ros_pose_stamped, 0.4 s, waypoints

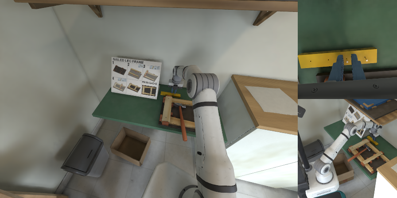R 697 334 862, 10 3 -99, 28 -96 0, 15. Base. Head 29 47. Camera -7 189 1508, 60 33 -73, 49 -87 0
pose: {position: {x: 0.6967, y: 0.3344, z: 0.8617}, orientation: {x: -0.988, y: -0.143, z: -0.053, w: 0.009}}
gripper: {position: 0.0148}
base: {forward: 0.0000, left: 0.0000, turn_left: 0.000}
head: {pan: 0.507, tilt: 0.821}

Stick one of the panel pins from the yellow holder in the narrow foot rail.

pose: {position: {x: 0.6964, y: 0.3354, z: 0.8613}, orientation: {x: -0.988, y: -0.143, z: -0.053, w: 0.009}}
gripper: {position: 0.0088}
head: {pan: 0.509, tilt: 0.821}
